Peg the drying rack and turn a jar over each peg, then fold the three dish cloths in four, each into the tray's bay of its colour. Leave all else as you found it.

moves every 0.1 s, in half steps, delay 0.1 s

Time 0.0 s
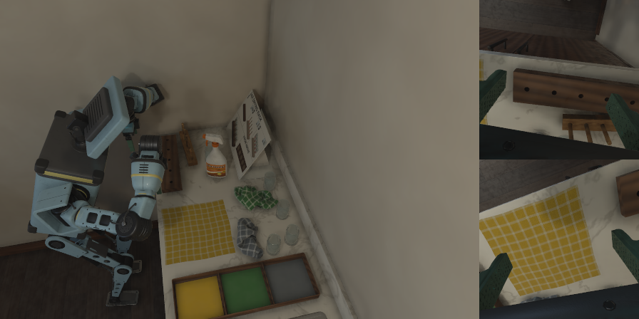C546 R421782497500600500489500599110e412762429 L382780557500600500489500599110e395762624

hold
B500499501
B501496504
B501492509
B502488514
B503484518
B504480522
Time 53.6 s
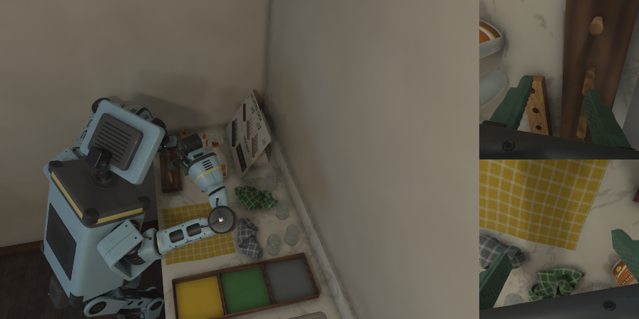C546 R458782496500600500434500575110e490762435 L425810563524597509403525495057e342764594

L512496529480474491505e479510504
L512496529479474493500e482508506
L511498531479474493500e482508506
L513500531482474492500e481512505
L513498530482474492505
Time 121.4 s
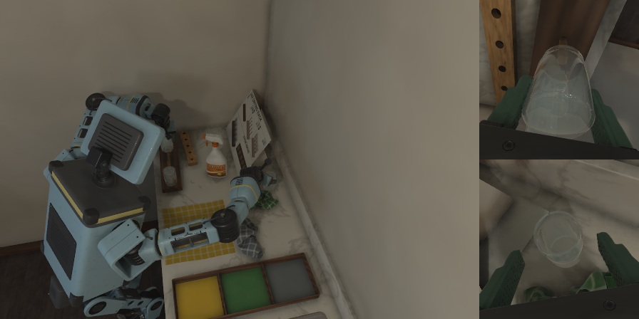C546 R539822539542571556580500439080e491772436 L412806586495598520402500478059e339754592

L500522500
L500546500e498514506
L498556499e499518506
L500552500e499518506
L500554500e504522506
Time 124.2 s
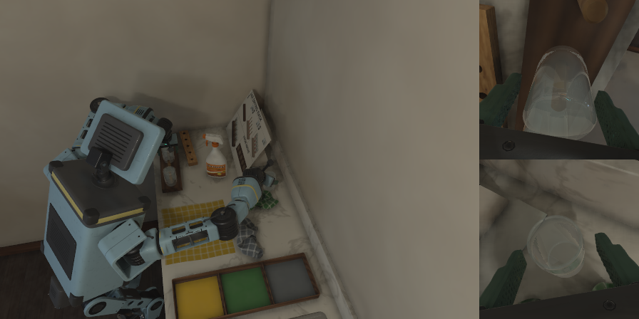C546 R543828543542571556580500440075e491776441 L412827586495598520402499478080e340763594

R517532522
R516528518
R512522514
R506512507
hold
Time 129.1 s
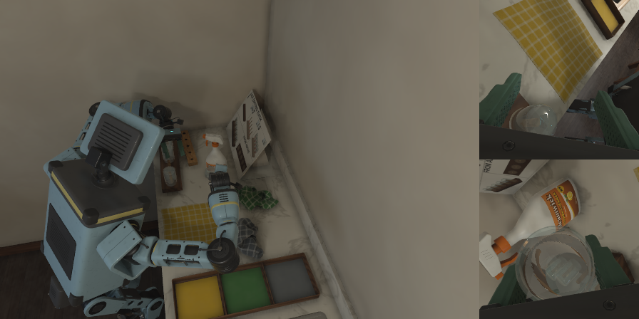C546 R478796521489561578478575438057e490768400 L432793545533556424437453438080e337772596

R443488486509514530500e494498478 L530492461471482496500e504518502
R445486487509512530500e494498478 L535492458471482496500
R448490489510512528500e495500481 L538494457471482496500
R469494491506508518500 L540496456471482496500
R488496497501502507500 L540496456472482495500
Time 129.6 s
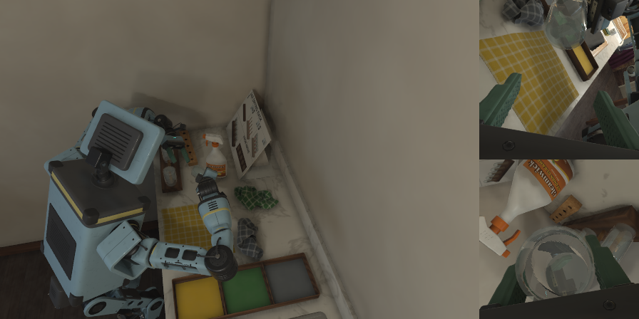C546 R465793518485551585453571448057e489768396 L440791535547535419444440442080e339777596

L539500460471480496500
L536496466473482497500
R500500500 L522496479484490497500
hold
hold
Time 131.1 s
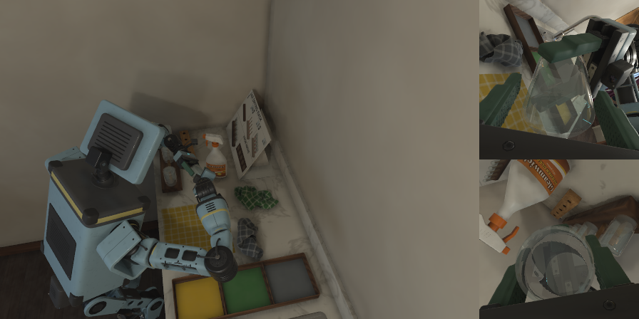C546 R463793517484550585450570449057e489768395 L460790513559515421450429450080e358784591

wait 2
L498500499500500500494
hold
L500500500500500500494
hold
L500500500500500500494
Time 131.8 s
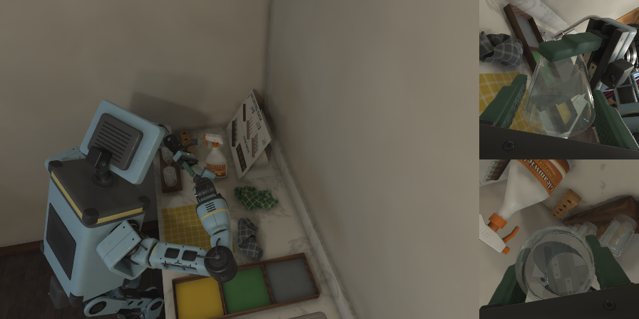C546 R463793517484550585450570449057e489768395 L460790514560515421450429450069e358784591

hold
L500500500500500500494
hold
L500500500500500500494
hold
L500500500500500500494
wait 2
R500500500500500500527
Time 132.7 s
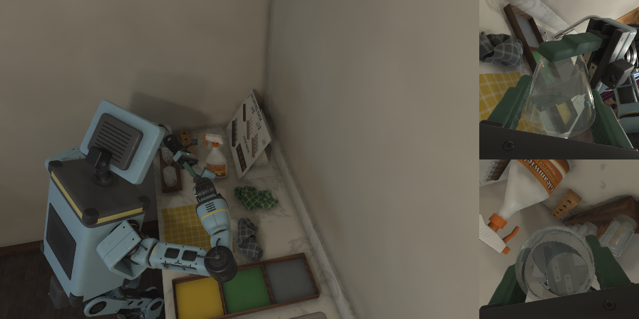C546 R463793517484550585450570449057e489768395 L460790514560515421450429450059e358784591

hold
hold
hold
hold
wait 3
R504488476
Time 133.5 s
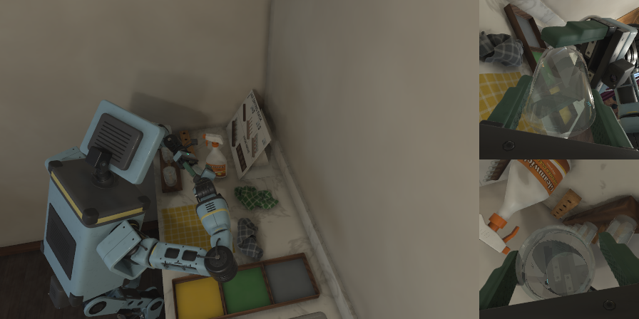C546 R463793517484550585450570449084e489768395 L460790514560515421451429450059e358784591

R510476452500500500503
R515474445496494494500
R517482455490488487494 L497498501502500501500
R519492471486482483500 L482502516510506502500
R516502483483480480500 L465504531521514502500
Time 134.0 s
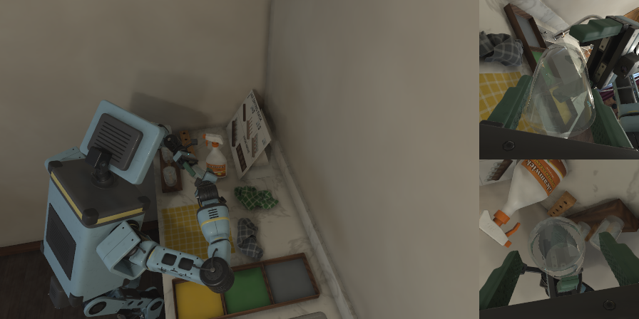C546 R466788507483554583456571445081e486769386 L460790513559515421451429449059e358783591

R515506491483478480500 L458502537527518503500
R516508494483478480495 L456502536527518503500
R518510494483480478500 L459506535527518503500e476462505
R518510494483480478500e505482524 L458506537527518503500
R518512494481480479500 L458504537527516503500
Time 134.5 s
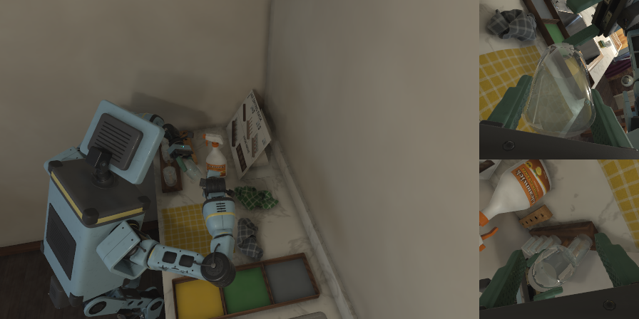C546 R471790504480570569482567428076e487767390 L449792523547535419444441442059e351774594

R517510496483480478496 L461502536527516503500
R516514498483480480500 L464506534528518505500
R519512497483480480500 L469504532529518504500
R519512497483480478500 L472504529527518503500
R519510497482480477496 L472506529527518503500
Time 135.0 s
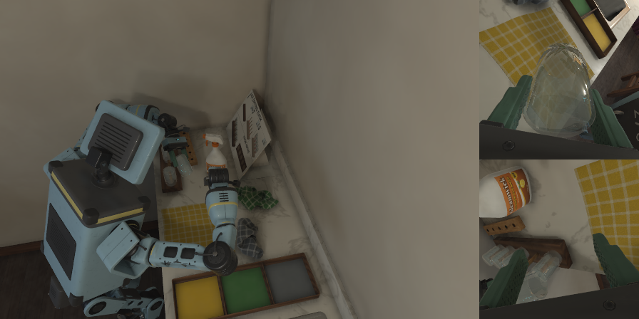C546 R476793503484584551513553416072e489762400 L438793533531559426435456438059e346765593

R519510497481480479500 L475506528527518503500
R519510497483480480500 L477506527527516503500
R519510497483480478500 L478506526527516503500e504470491
R519508497483480478496 L478506526526516505500e504472491
R519508495483480480500 L480506526526518505500e504474491
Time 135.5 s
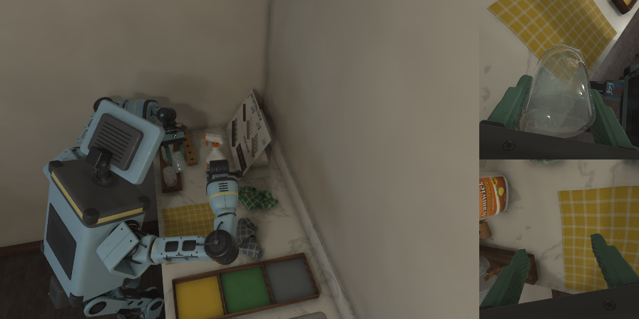C546 R481796502493593536536536414068e489759407 L432795540519576437427469439059e347760592

R519508495483480480500 L482506527527518503500
R519506497483478478500 L485504526527518503500
R519508497483478478496 L483508525527516503500
R520508498483480478500 L483506525527516503500
R520508498483482480500e494482524 L483504525527518503500
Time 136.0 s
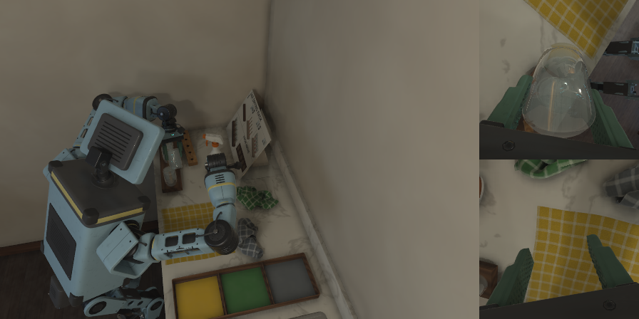C546 R486798501507598520558513420060e489755414 L427796547508590456418481446059e348754590

R512506498490488487500 L483502523527518503500
R503502499497496497500 L484504522527516503500
L486502522529516504500
L487504525529518504500
L487504525527518503500
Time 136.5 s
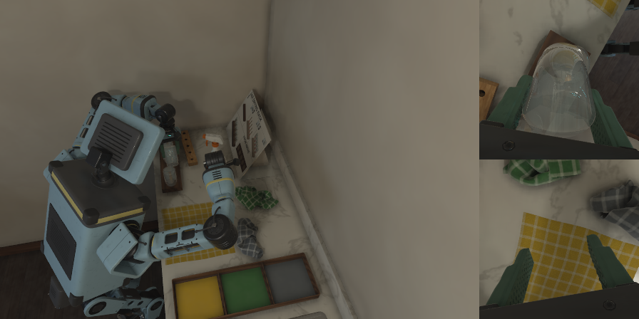C546 R489799501515598514566501425060e488753417 L422798555499599483410492457059e349748587

L487504525526516505500e500478489
L486504527526516505500
L486504527527518503500
L484508528527518503500
L484514528525516502500
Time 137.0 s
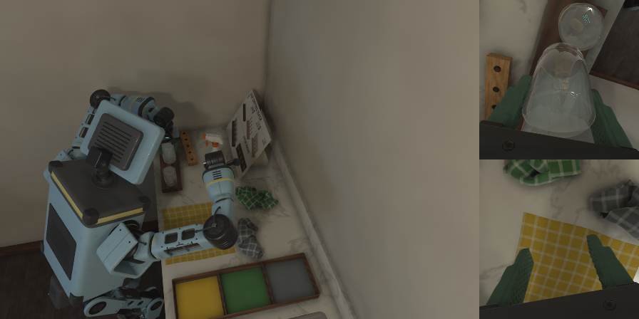C546 R489799501515598514566501425060e488753417 L419799561496600507405498470059e349744585

L485526524516510503500
L488532519508504501500
L492522509
L497508503
hold
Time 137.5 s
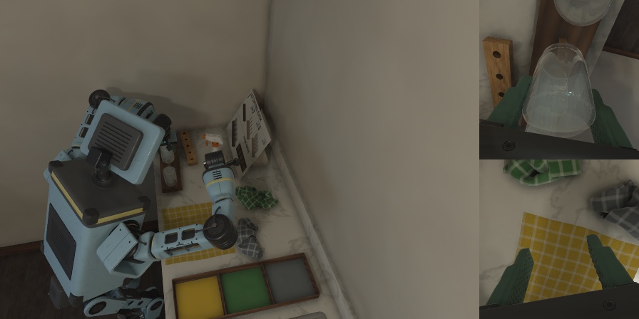C546 R489799501515598514566501425060e488753417 L415805567495598520403500478059e347745586

hold
L500522500
L502546501e507514505
L501556503e508518506
L502556501e509524508
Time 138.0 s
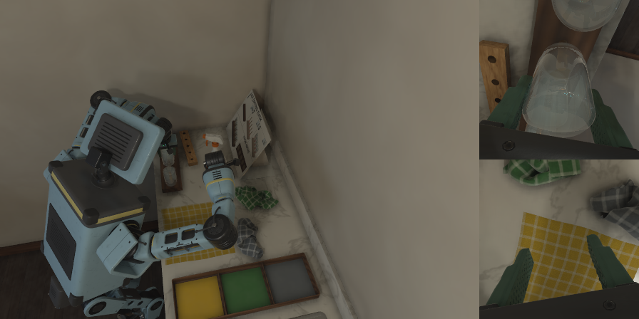C546 R489799501515598514566501425060e488753417 L415812567495598520403500478059e348747587

L500556500e509524508
L501552498e510522507
L501538498e510514502
L501524498e506510502
L501514498
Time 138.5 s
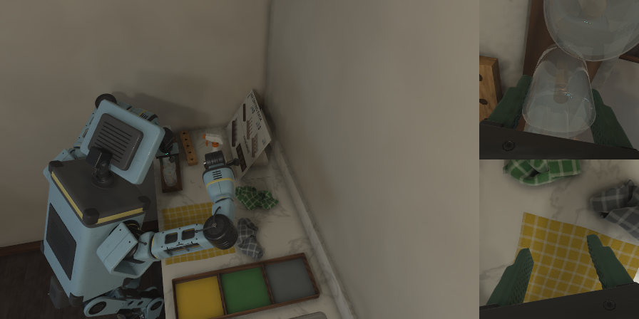C546 R489799501515598514566501425060e488753417 L416825567495598520403500478059e351753588

L500512500
hold
L499512502
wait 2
L499510502499500502521
L499506502
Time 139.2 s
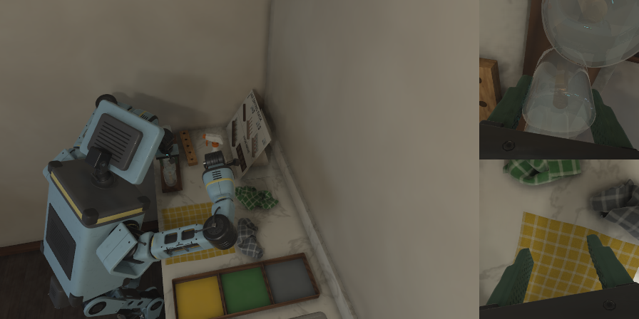C546 R489799501515598514566501425060e488753417 L416826567496598521403500478059e351754589

hold
hold
hold
hold
hold
hold
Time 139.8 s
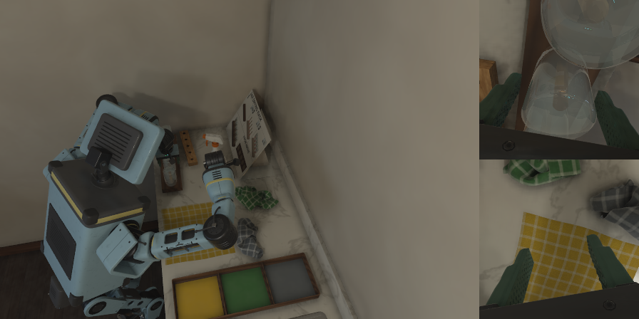C546 R489799501515598514566501425060e488753417 L416827567495598520403499478080e351754589

L501476498
L499452497
L499442497
R500500500 L499444497498500499503
L502448496499492497500
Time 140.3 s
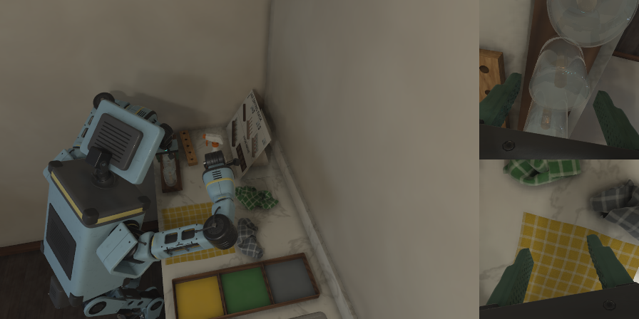C546 R489799501515598514566501425060e488753417 L416817566495598520403500478080e350751588

L504454495498482495494e494474489
L505466493496474494500
L505478493496468494500
L507488494497468492500
L507490494497468492500
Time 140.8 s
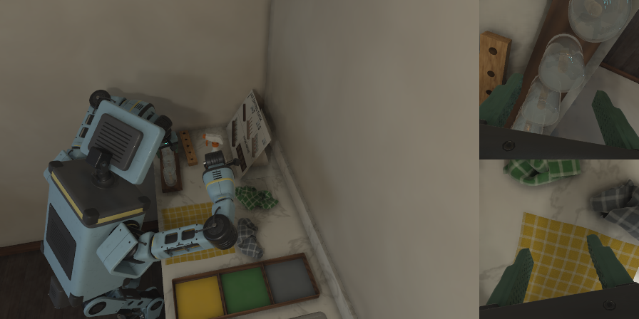C546 R489799501515598514566501425060e488753417 L417807565496599517410504457077e348746586

L505492493495466491500
L507492494495466491496
L507494494495468491500
L507496494497468492500
L507496494497468492500e498490495
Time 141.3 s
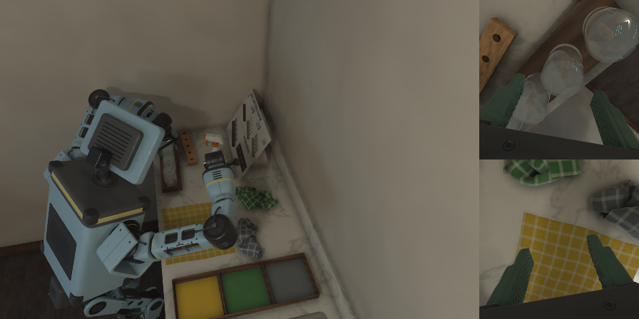C546 R489799501515598514566501425060e488753417 L418805563500599512428508431073e347745586

L507496494495468491497e498490495
L509496495495468491500
L507496494497466492500
L507496494497466492500
L509496495495468491497
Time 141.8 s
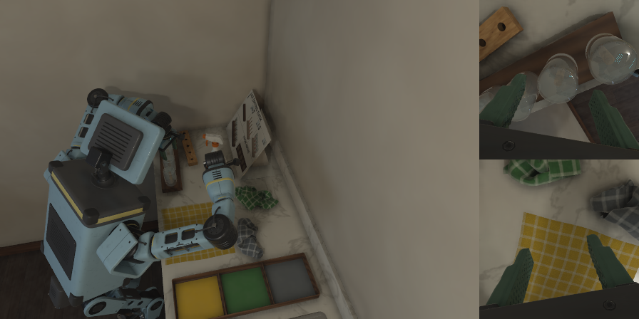C546 R489799501515598514566501425060e488753417 L420804562504599509454510412070e347743585

L506498496495468491500
L506498496495468491500
L506496496497468492500
L507496494497468492497e496488494
L509496495495468491507e496488494
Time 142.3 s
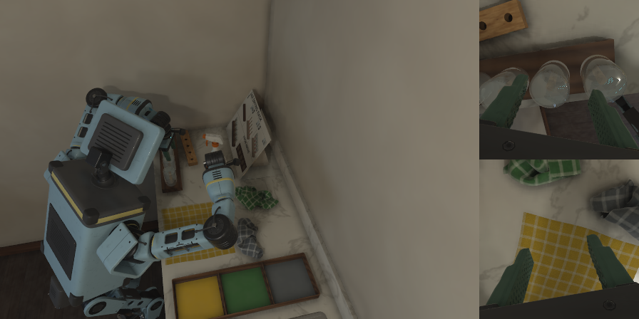C546 R489799501515598514566501425060e488753417 L422803560510599507484509402064e346742585

L508496497495468491500
L506496496495466491500
L506496496497466492497
L508496497497468492507
L508498497494468493500
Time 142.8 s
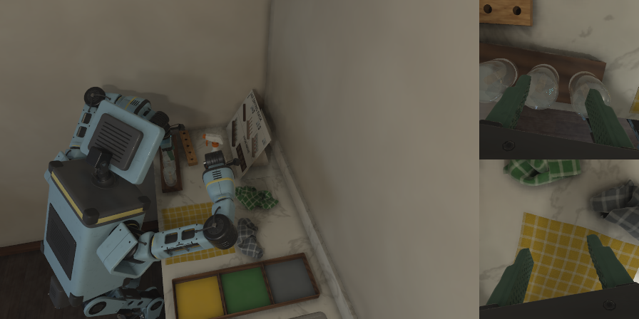C546 R489799501515598514566501425060e488753417 L424802559515599507516505401061e345740584

L506498496495468491500
L506496496497470492500
L503498497498482495500
L503500499498494499503
hold
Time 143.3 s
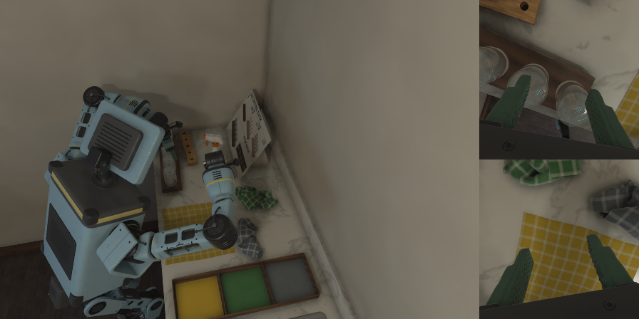C546 R489799501515598514566501425060e488753417 L426801558520598508538500408065e344738583

L499500502500500500496
B500500499
L500498500 B498500492
B494501479
B490502464
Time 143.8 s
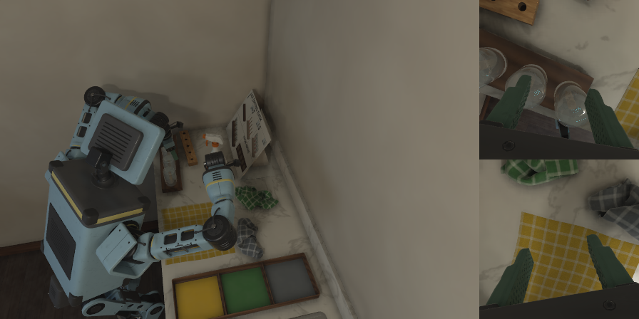C546 R489799499515598513565501424060e488753416 L427801557519598507537499407060e345739583

B487502451
B484502441
B482503433
B481504429
B481504428
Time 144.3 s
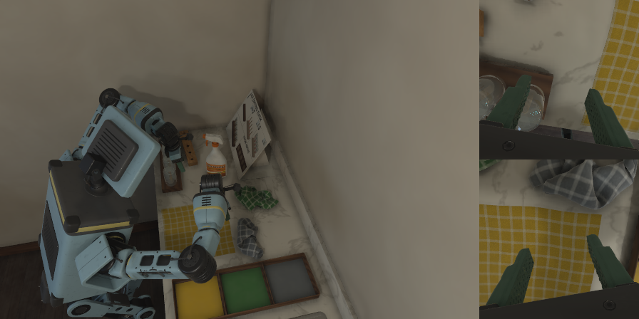C546 R488799465517598510547501412060e471753388 L440801536520598503517500401060e363738579

B481503431
B483503437
B486502447
B489502458
B493501472
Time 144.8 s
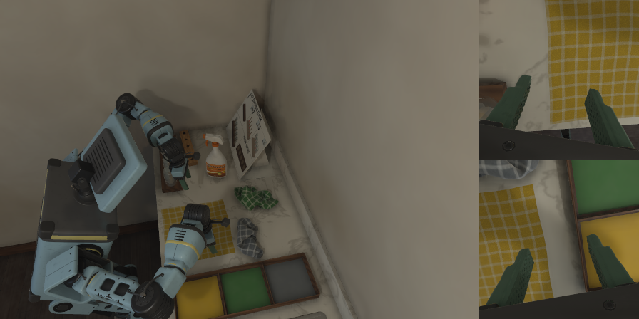C546 R478799430519598506525501403060e442753357 L447801510521598498493500400060e384738570

B497500487
hold
hold
hold
hold
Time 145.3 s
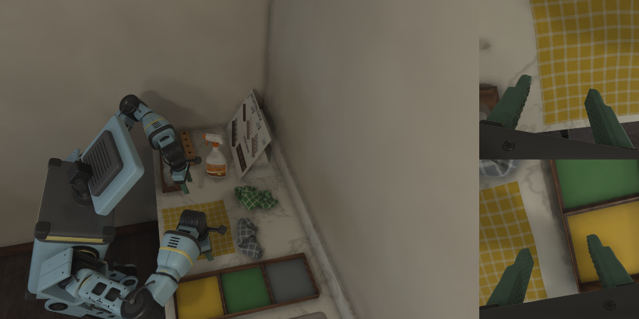C546 R476799426519598505522501402060e435753352 L448801507521598497490500401060e388738567

hold
hold
hold
R515524526498500504497 L527524507500492504496
R531550550498500510494 L553546514501486509493
R539564562497500512500 L568560518499482513500
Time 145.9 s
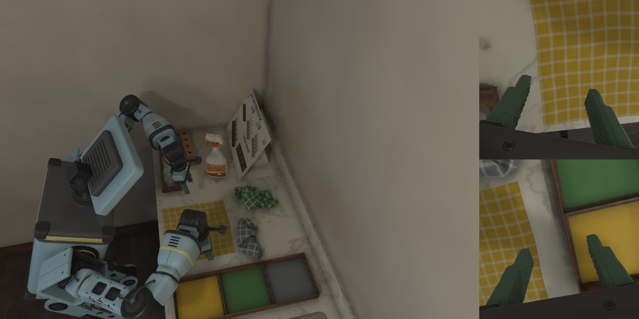C546 R477800427519598505521501402057e436753354 L450803507520598498492500400058e390739566

R538560560498500510496 L568558518499482513497
R534558558498500510500 L561554520500484511500
R532558557498500510497 L559552521501484509497
R532558557499500508500 L561554520501482509500
R533560555499500508500 L561554515500482511497
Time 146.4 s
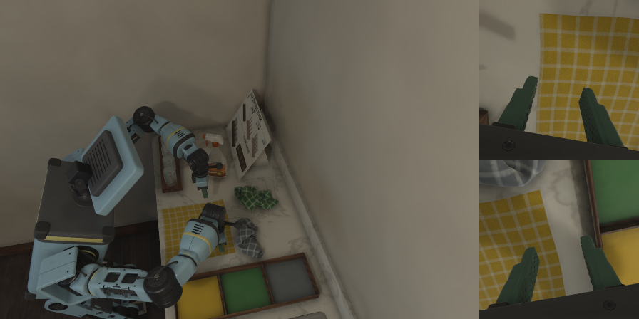C546 R487819445507600502521500402047e448763378 L469820513507600500510499400047e406752557

R533560551497500507500 L555552513499484508500
R529560545497500507497 L547552511499488506500
R522554531499500506507 L533552510500492504500e526532470
R515550515 L520550504
R511546505 L514546504
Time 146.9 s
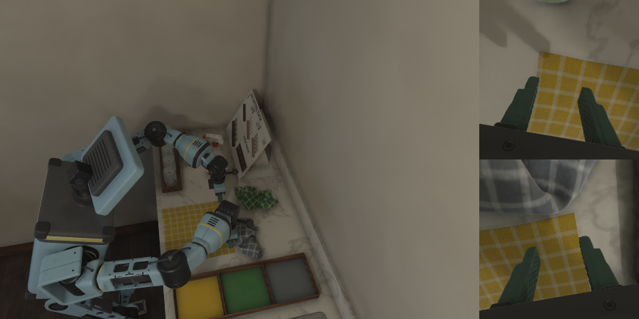C546 R494833456499600500521500402044e450772394 L481833516500600500521500402044e414762549

R510540502e500512511 L510542502
R506526501e499506506 L506526502
R502508501
hold
hold
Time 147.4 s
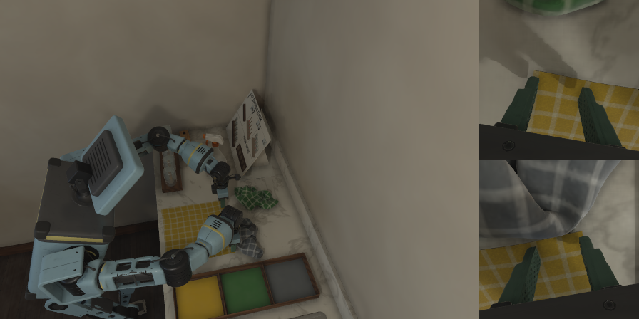C546 R496842457500600500521500402044e451776396 L484842516500600500521500402044e416767547

R500504500 L500504500
R500508500 L498510499
R498512499 L498512499
R498512499 L498510499
R497512501 L498510499
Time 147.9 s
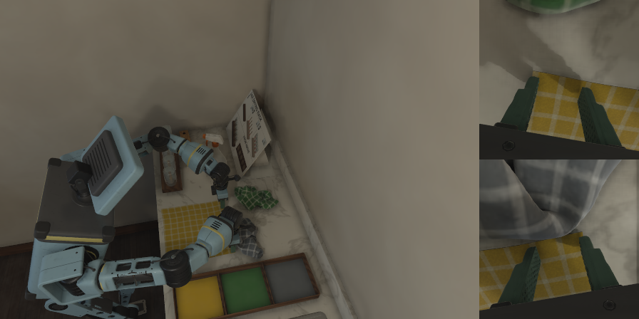C546 R496843457500600500521500402044e451776396 L483843516500600500521500402044e416767547

R499510502 L498510499
L499508502
R500502500
hold
hold
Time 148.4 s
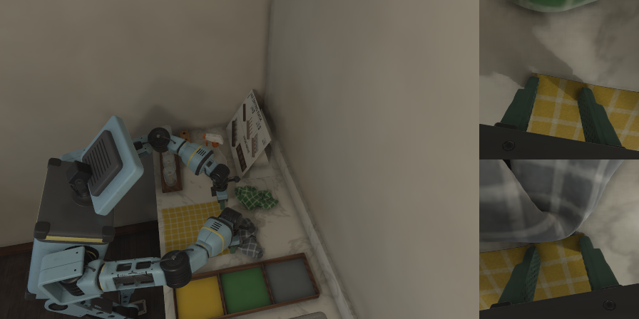C546 R496845457500600500521500402044e451777396 L483845516500600500521500402044e416768548

L500502500
R500504500500500500495 L501504498500498500494
R499504502
R498502504500500500494 L502504496500500500495
L501504494
R500504504500498500495 L501504494500500500494
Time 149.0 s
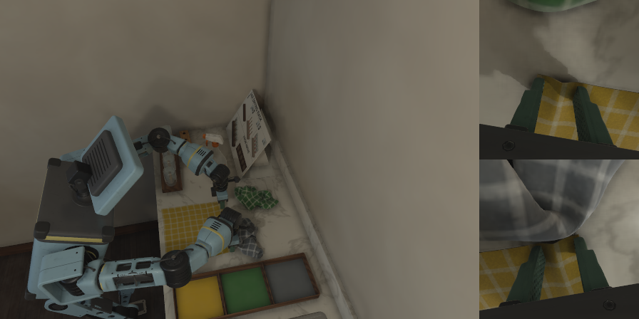C546 R496845458500600500521500402033e451777396 L483845516501600500522500402033e416768547

R499504506 L501504494
R500502504500500500494 L501504494499500502495
R500502504 L501504494
R500502504500500500494 L502504494500502500494
L502504494
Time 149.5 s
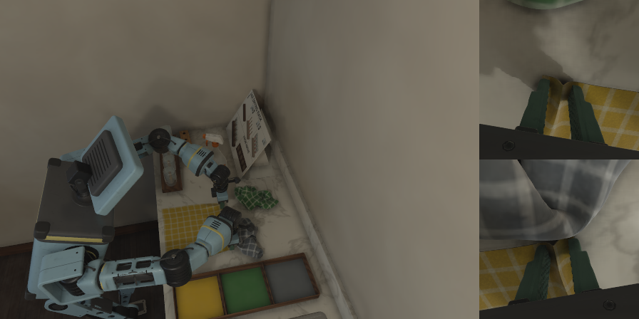C546 R495845459500600500522500402017e451777397 L483845514500600500522500402017e416769546

R499502502499500502495 L502504494500500500495
R500502504 L501504492
R499502506500500500497 L502504494500500500496
L502504494
R500504504500500500495 L502504496500500500495
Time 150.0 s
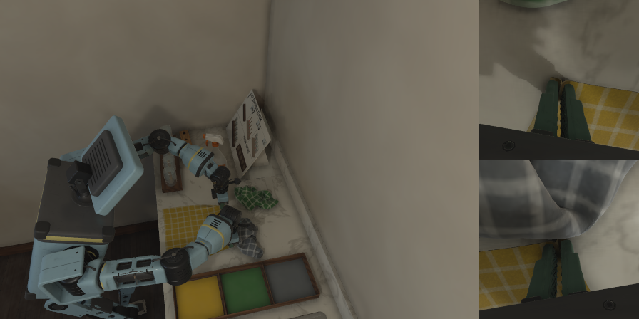C546 R495845460500600500522500402007e451778399 L484845513501600500522500402005e417769545

R499502506
R498502504 L502504496
R498502504
hold
hold
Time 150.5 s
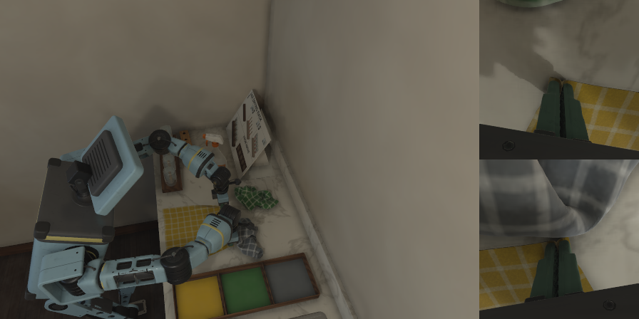C546 R495845461500600500522500402002e450778399 L484845512501600500522500402003e417769545

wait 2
R496492500501500498500 L494492498500500500500
R490480498 L488482497501500498500
R488470497502500496500 L488472497502500496500
R487470499502500496500 L488472497
R487472499500500496500 L488472497502500496500
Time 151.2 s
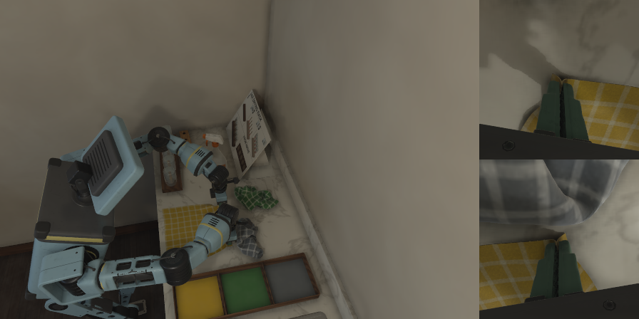C546 R493842461502600501522500402002e450775397 L482842512502600501522500402003e416766546

R486472498 L486472496500500496500
R480472496502500496500 L482470497500500496500
R476470494502500494500 L476472494500500496500
R473474493501500492500 L472472495501500494500
R471474492501500492500 L467472495501500492500
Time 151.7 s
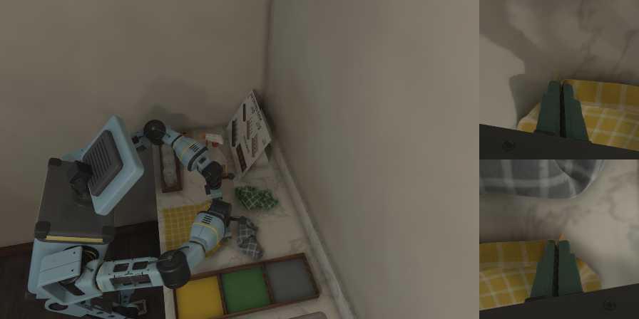C546 R488834460506600501522500402002e450769391 L478834511506600501522500402003e412759551

R466476492503500493500 L466474494501500492500
R465476491503500493500 L462478492501500492500
R463480489501500492500 L462478492504500491500
R463478491502500490500 L462476492502500490500
R462478492502500490500 L464476493502500490500
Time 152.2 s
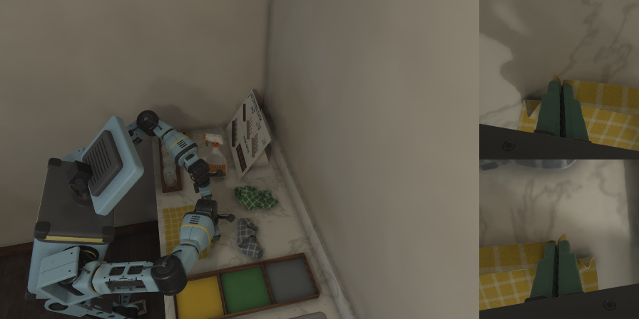C546 R479827458514599503522500402002e448763383 L468827509515599503522500402003e405750556

R460476492502500490500 L464476493502500490500
R462478492502500490500e488472482 L462476492502500490500
R462478492501500492500 L462476492501500492500
R462476492501500492500 L462476492501500492500e480490517
R466476494502500490500 L466476492502500490500e480488516
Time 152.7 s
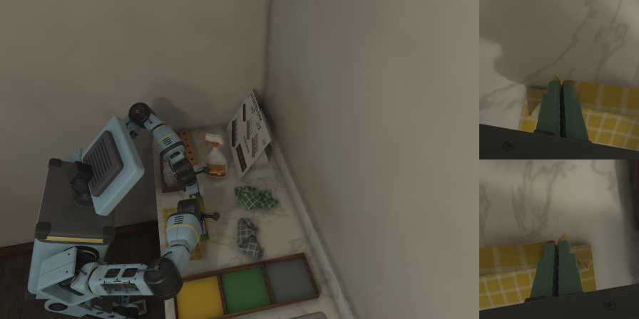C546 R469821455524597505522500402002e445756377 L458821507524597505522500402003e398743561

R478488495 L478488495e488492508
L492498499e497498501
Le500500500
R502500501
hold
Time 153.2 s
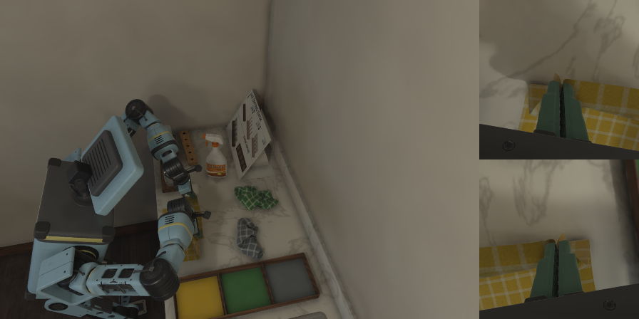C546 R464818454528596506522500402002e444753375 L453817506529596506522500402003e395741563

hold
hold
R500500500
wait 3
R502500501 L502500501
R504500502 L504500500 B499500500
R506500501 L506500501 B497500500
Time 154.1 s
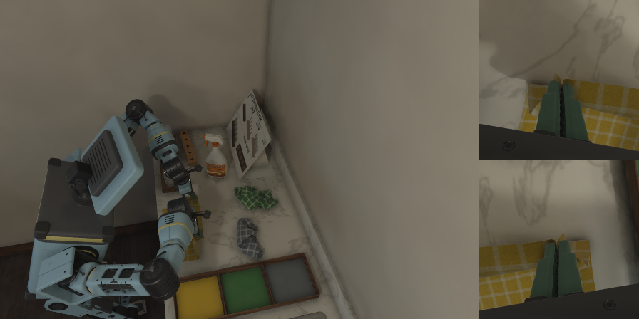C546 R464817454528596506522500402002e444753375 L453817506528596506522500402003e395741563

R508500501 L508500501 B494500500
R512498503 L513500501 B493500500
R516498503 L516500503 B492501500
R521500502 L520500504 B490501500
R523502503 L522500505 B488500501
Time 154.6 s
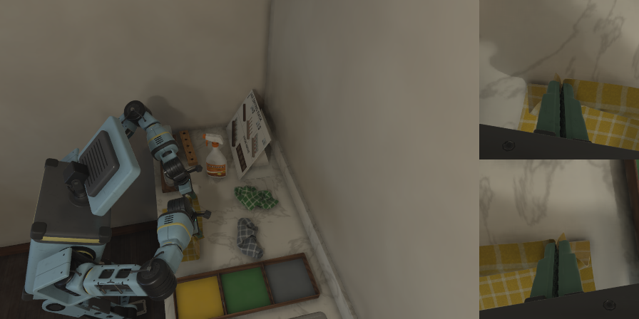C546 R464817454528596506522500402002e441754375 L453817506528596506522500402003e393742561

R523498503 L523498503501500498500 B488500501
R524498504 L525498502 B487501500
R528500505 L531500504 B486501500
R530502506 L532502507 B485500500
R531500504 L531500504 B484500500
